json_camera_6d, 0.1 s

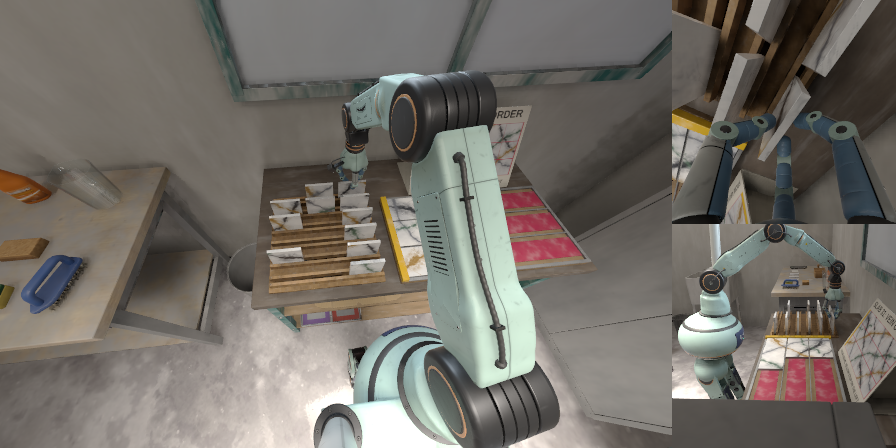R 58 -153 813, 0 54 84, -11 -84 54, 24, tips 0 -19 147, 18 11 147, -17 10 147. Base. Head -6 57. Camera 710, 0 -54 -84
{"arm": {"position": [0.058, -0.153, 0.813], "rotation": [-0.994, 0.088, -0.058, -0.106, -0.835, 0.540], "gripper": 0.024, "thumb": [0.000, -0.019, 0.147], "index": [0.018, 0.011, 0.147], "middle": [-0.017, 0.010, 0.147]}, "base": [0.000, 0.000, 0.000], "head": [-0.099, 1.001]}

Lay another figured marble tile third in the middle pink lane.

{"arm": {"position": [0.058, -0.152, 0.815], "rotation": [-0.994, 0.088, -0.058, -0.106, -0.836, 0.539], "gripper": 0.015, "thumb": [0.000, -0.017, 0.146], "index": [0.015, 0.009, 0.145], "middle": [-0.014, 0.008, 0.145]}, "base": [0.000, 0.000, 0.000], "head": [-0.096, 1.001]}
